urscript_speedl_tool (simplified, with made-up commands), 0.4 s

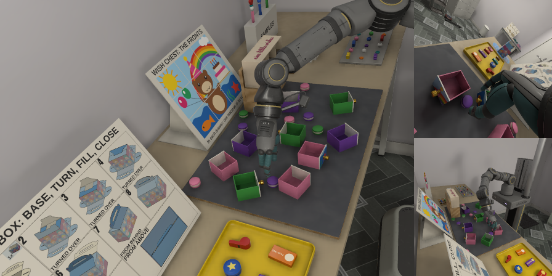R 38 604 643, 0 100 1, -40 1 -92, 27, tips 13 12 105, 13 67 105, 5 36 62. Base. Camera 677, -12 61 79, 98 19 0

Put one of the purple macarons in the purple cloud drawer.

speedl(in_tool([0.004, 0.002, 0.021, 0.01, 0.00, -0.03]), a=5)
rq_move(170)
set_thumb([0.000, 0.000, 0.000])
set_index([0.000, 0.000, 0.000])
set_middle([0.000, 0.000, 0.000])
set_base([0.000, 0.000, 0.000])
